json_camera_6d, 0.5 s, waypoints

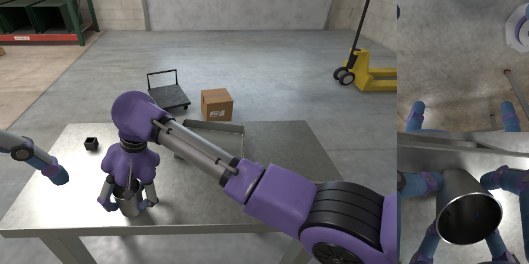R -188 170 618, -23 78 58, -79 -50 36, 64, tips 0 -47 178, 45 -1 178, 0 36 178, -38 0 179. L -288 95 271, 0 77 64, 86 -33 40, 195, tips 0 110 179, 110 0 179, 0 -110 179, -110 0 179. Camera 576, 0 -77 -64
{"right": {"position": [-0.188, 0.170, 0.618], "rotation": [-0.570, 0.369, -0.734, -0.787, -0.499, 0.361], "gripper": 0.064, "thumb": [0.000, -0.047, 0.178], "index": [0.045, -0.001, 0.178], "middle": [0.000, 0.036, 0.178], "ring": [-0.038, 0.000, 0.179]}, "left": {"position": [-0.288, 0.095, 0.271], "rotation": [-0.516, -0.545, 0.661, 0.857, -0.327, 0.399], "gripper": 0.195, "thumb": [0.000, 0.110, 0.179], "index": [0.110, 0.000, 0.179], "middle": [0.000, -0.110, 0.179], "ring": [-0.110, 0.000, 0.179]}}

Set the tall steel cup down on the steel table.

{"right": {"position": [-0.188, 0.170, 0.619], "rotation": [-0.571, 0.369, -0.733, -0.786, -0.503, 0.359], "gripper": 0.071, "thumb": [0.000, -0.052, 0.179], "index": [0.050, -0.001, 0.179], "middle": [0.000, 0.041, 0.178], "ring": [-0.043, 0.000, 0.179]}, "left": {"position": [-0.288, 0.096, 0.271], "rotation": [-0.516, -0.545, 0.661, 0.857, -0.327, 0.399], "gripper": 0.195, "thumb": [0.000, 0.110, 0.179], "index": [0.110, 0.000, 0.179], "middle": [0.000, -0.110, 0.179], "ring": [-0.110, 0.000, 0.179]}}
